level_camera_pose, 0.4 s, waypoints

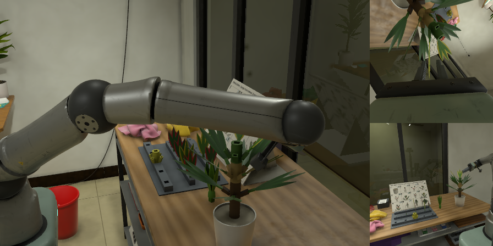R 181 337 808, -3 42 90, -82 -52 22, 26. Base. Camera 703, -1 37 93, 100 2 0
R545584452497542590418448522026 B500500500

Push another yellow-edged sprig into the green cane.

R539579452501550587420448531026
